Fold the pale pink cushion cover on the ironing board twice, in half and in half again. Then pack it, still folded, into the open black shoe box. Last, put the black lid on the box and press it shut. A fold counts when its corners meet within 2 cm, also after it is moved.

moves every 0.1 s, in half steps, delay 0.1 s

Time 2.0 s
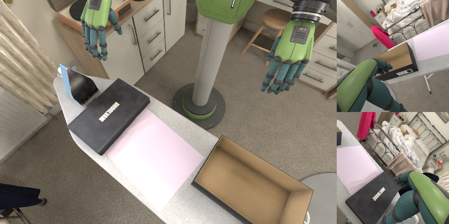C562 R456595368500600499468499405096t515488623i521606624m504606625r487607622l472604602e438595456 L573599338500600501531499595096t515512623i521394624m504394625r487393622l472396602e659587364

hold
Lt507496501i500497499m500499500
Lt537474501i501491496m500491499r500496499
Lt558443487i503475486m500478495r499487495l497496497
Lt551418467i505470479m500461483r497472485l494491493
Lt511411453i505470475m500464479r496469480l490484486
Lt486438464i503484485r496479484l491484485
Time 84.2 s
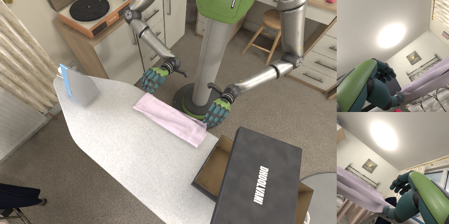C562 R478669375446538425478408469044t515517624i521576626m504576625r487577622l472579609e453643474 L541672333445538425522593531044t515483625i521424626m504424625r487423621l473422609e649660410

hold
hold
hold
hold
hold
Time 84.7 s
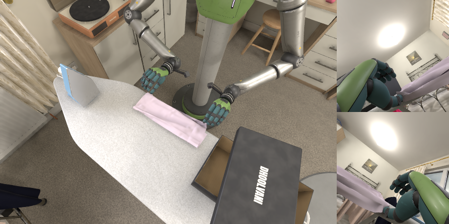C562 R478669375446538425478408469044t515517624i521576626m504576625r487577622l472579609e453643474 L541672333445538425522593531044t515483625i521424626m504424625r487423621l473422609e649660410

hold
hold
hold
R504502507t500498500i500502500m500502500r500502500l500502500 L506502506t500501500i500498500m500498500r500498500l500498500
R508504511t500493500i500508500m500508500r500508500l500507500 L509504513t500507500i500493500m500492500r500493500l500493500
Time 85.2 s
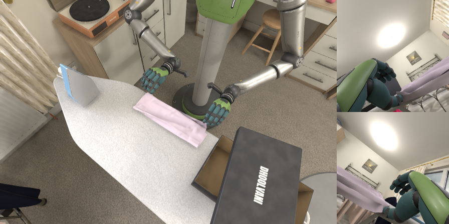C562 R478669375446538425478408469044t515517624i521576626m504576625r487577622l472579609e453643474 L541672333445538425522593531044t515483625i521424626m504424625r487423621l473422609e649660410

R512504514t500487500i500513500m500513500r500513500l500512499 L510504515t500512500i500487500m500487500r500488500l500488500
R512506514t500484500i500516500m500517500r500516500l500515497 L508506514t500517500i500484500m500484500r500484500l500486498
R513508511504500495500t500483500i500517500m500518500r500517500l500514495 L505510513505500497500t500518500i500484500m500483500r500483500l500487496
R515510508508500493500t500483499i500516499m500517500r500516500l500513494 L501510511510500493500t500516499i499486499m500482500r500486500l500488494
R514510504511500492500t500488499i500511499m500512500r500509500 L497510506511500492500t500512498l499491495
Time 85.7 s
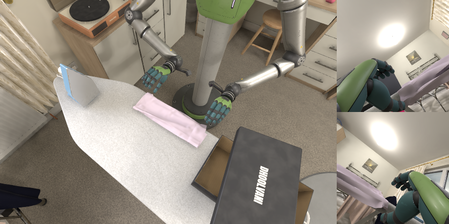C562 R481671378446540426476408468079t515500624i521595626m504594625r487595622l472596607e454644476 L543673337446539426522592532080t515500625i521406626m504406626r487405622l473405607e651659412

R513512502511500492500r500506499 L494514506513500491500i500493498r500494500l499494497
R512512501511500492500e501500493 L492514507515500490500r500495500
R513512500511500492500 L492514507513500491500
R511512499513500491500r500501500 L493514504513500491500i500499500
R508514498513500491500 L494514501513500491500e492506511
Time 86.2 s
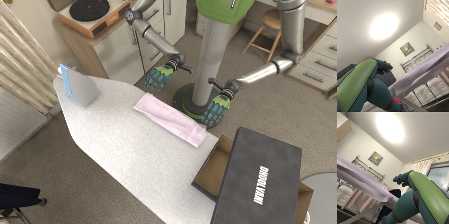C562 R484675379449551430470414459096t515488623i521604625m504606626r487606621l472604602e454644475 L542677339450552431530585543096t515512623i521394624m504394626r487393622l472396602e651661416

R504514495511500492500 L495514498510500493500e491506505
R501514493510500493500 L494516497508502493500e494502497
R496516493511500494500 L494516494510500493500
R496516493511500494500 L496514493510500493500
R495514496 L497514495
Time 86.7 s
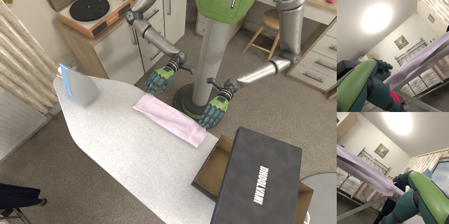C562 R485679378454562437463422450096t515488623i521604625m504606626r487607621l472604602e455645475 L540682339454562437536578551096t515512623i521394624m504394626r487393622l472396602e649662417

R496512497501500497500 L498514496
R499514498 L499512498
R502512499 L500510500
R500510500 L500510500
R498508501 L500508500
